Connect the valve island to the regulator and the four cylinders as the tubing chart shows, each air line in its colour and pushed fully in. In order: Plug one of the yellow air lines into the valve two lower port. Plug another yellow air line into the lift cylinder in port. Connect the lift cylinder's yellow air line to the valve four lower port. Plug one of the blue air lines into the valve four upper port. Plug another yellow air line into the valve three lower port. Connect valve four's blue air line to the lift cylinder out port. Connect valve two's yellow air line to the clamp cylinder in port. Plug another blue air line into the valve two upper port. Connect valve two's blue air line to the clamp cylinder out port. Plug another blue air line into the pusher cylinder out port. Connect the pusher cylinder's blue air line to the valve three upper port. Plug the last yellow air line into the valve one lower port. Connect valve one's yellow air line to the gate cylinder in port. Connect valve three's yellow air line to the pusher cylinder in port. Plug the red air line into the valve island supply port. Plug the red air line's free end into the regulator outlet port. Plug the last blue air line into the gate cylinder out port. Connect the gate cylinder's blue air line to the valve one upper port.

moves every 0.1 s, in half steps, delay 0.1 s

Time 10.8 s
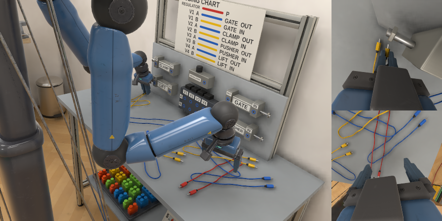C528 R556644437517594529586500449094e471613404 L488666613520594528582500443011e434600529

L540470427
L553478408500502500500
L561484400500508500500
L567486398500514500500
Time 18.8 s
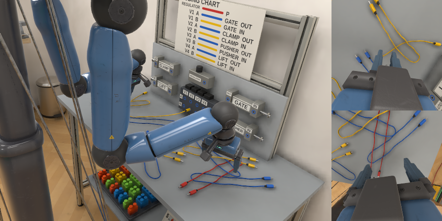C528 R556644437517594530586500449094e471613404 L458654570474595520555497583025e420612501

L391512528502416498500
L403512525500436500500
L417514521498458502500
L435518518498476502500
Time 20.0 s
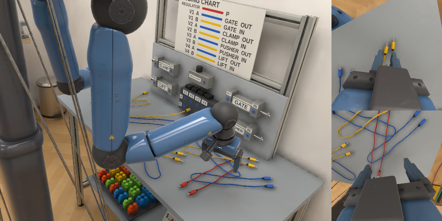C528 R556644437517594530586500449094e471613404 L427662579467595499494499600025e415611506

L496520496
L496532494498500502500
L496538496
L498534498498500502500
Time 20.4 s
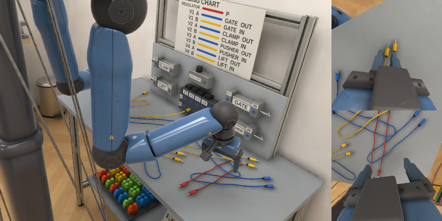C528 R556644437517594530586500449094e471613404 L426668578466594498494500600025e415612505

L500528498
L500518500
L500512500
hold
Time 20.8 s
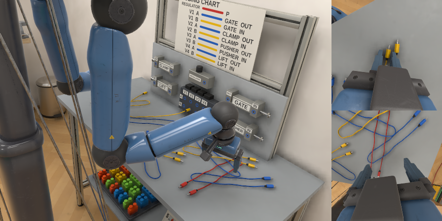C528 R556644437517594530586500449094e471613404 L426672577466594498494500600025e416611506

L500506500500502498475
hold
hold
hold
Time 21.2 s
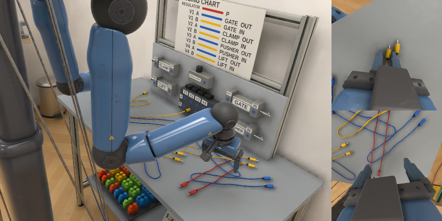C528 R556644437517594530586500449094e471613404 L427672577466594498494500600019e415612505

L498504502
hold
hold
hold
L498490500
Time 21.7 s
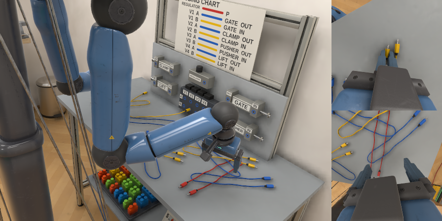C528 R556644437517594530586500449094e471613404 L427673577466594498495500600011e415612505

L500476502
L512458506500508500500
L526446511500524502500
L541446517500550502500
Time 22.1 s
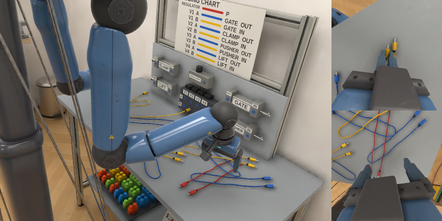C528 R556644437517594529586500449094e471613404 L429664579466594501503500600011e416611505

L555450526500574500500
L563458530500588500500
L565466530500592500500
L565472530500592500500
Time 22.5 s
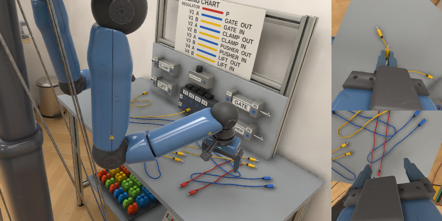C528 R556644437517594529586500449094e471613404 L443655585473594521562500578011e418611505

L567476528500592500500
L571480528498594500500
L573484528498594500500
L575490528500592498500
